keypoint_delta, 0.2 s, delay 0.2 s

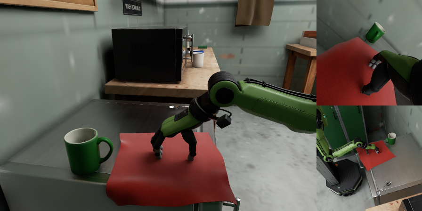R 40 339 481, 0 99 11, -99 -1 15, 69, tips 15 5 124, 21 89 125, 4 89 125, -13 90 122. Camera 354, -1 37 93, 100 2 0

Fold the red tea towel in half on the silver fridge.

R503502515495500495505500503t502500501i500500500m500500500r500500500
